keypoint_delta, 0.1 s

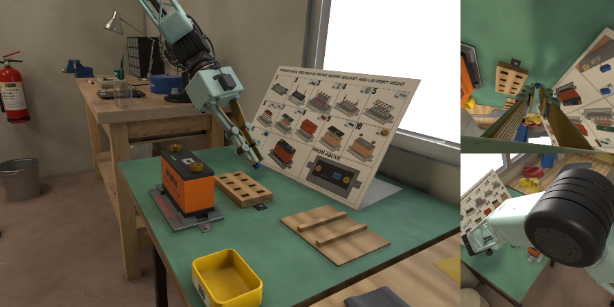R 64 265 729, 51 76 -41, 68 -7 73, 13. Camera 325, 1 34 94, 100 -2 0

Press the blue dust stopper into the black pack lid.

R515485486479524527473524518
